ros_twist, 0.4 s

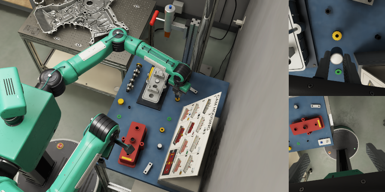R 500 -18 524, 0 0 -100, 0 -100 0, 110. L 630 532 111, 1 1 -100, 97 -26 1, 24. Base. Camera 747 -351 1672, -16 45 -88, 94 34 1

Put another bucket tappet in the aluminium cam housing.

right_twist: {linear: {x: 0.001, y: 0.000, z: -0.001}, angular: {x: 0.00, y: 0.00, z: 0.00}}
right_gripper: {position: 0.110}
left_twist: {linear: {x: -0.204, y: 0.031, z: 0.113}, angular: {x: 0.00, y: 0.00, z: 0.00}}
left_gripper: {position: 0.000}
cmd_vel: {linear: {x: 0.000, y: 0.000}, angular: {z: 0.000}}
